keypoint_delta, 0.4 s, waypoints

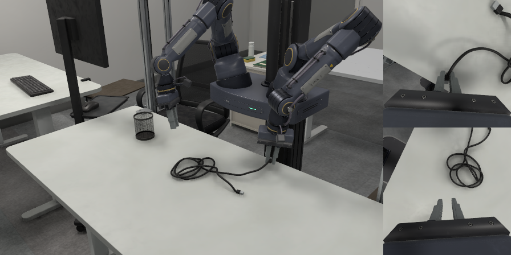R -87 557 1273, 17 97 -20, -25 -15 -96, 22. L 243 634 1122, -9 99 15, -98 -11 17, 11. Camera 679, -2 41 91, 100 4 0

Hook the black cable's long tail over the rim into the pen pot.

R558520440518491465485493481 L500500500511501498490498502
